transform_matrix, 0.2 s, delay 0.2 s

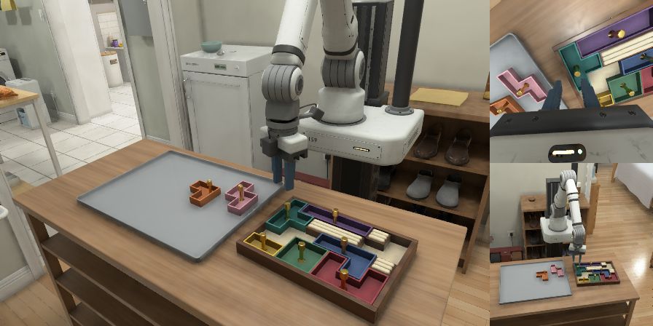R 520 52 970, 1 0 -100, 39 92 1, 32. Base. Camera 1131 409 1378, -71 -54 -45, -58 81 -6
matrix: -0.919 0.394 0.011 0.520 0.394 0.919 0.003 0.052 -0.009 0.007 -1.000 0.970; gripper: 0.032
base: 0.000 0.000 0.000

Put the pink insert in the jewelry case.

matrix: -0.764 0.645 0.003 0.516 0.645 0.764 -0.001 0.017 -0.003 0.002 -1.000 0.977
